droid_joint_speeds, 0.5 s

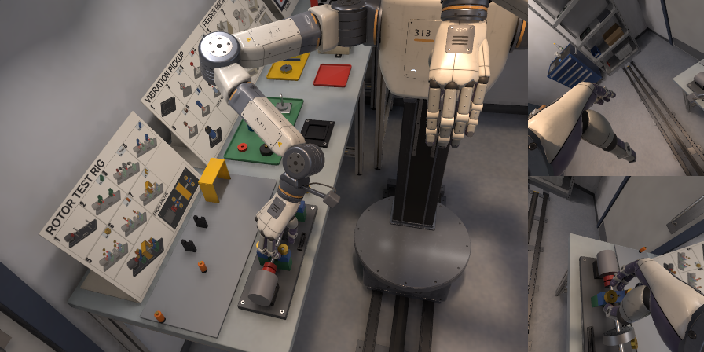R joints 99 53 -119 110 49 -73 103, 564 -294 107, 0 0 -100, 83 -55 0, 33, tips 15 23 125, 23 71 125, 6 71 125, -10 40 65, -22 39 58. L joints 108 12 -60 91 70 -115 70, 508 -7 486, 0 0 -100, -100 0 0, 96, tips 15 12 123, 21 -106 124, 4 -106 125, -13 -107 122, -28 -104 102. Torso joints 745. Base. Camera 1068 -37 948, -61 -32 -73, -30 94 -16

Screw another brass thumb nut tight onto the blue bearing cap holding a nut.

[0.16, 0.29, -0.21, -0.16, 0.64, 1.17, -2.07, 0.66, 0.000, 0.000, 0.000, 0.000, 0.000, 0.000, 0.000, 0.000, 0.000, 0.000, 0.000, 0.000, 0.000, 0.000, 0.002, -0.01, 0.00, -0.01, 0.01, 0.00, 0.00, 0.01, 0.00, 0.000, 0.000, 0.000, 0.000, 0.000, 0.000, 0.000, 0.000, 0.000, 0.000, 0.000, 0.000, 0.000, 0.000, 0.000, 0.006, 0.000, 0.000, 0.000]
